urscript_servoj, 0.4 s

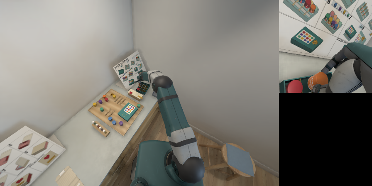R joints -23 62 66 15 -3, 731 298 83, 2 -3 -100, 90 43 0, 16, tips 15 25 124, 15 67 125, 6 45 65. Torso joints 689. Base. Head 9 51. Camera 15 185 815, 62 10 -78, 16 -99 0
servoj([-0.3999, 1.0810, 1.1492, 0.2629, -0.0559])
rq_move(213)
set_thumb([0.015, 0.025, 0.124])
set_index([0.015, 0.067, 0.125])
set_middle([0.006, 0.045, 0.065])
set_torso([0.689])
set_base([0.000, 0.000, 0.0000])
set_head([0.1593, 0.8898])

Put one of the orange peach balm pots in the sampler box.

servoj([-0.4045, 1.1121, 1.1355, 0.2486, -0.0704])
rq_move(254)
set_thumb([0.015, 0.033, 0.123])
set_index([0.016, 0.059, 0.123])
set_base([0.000, 0.000, 0.0004])
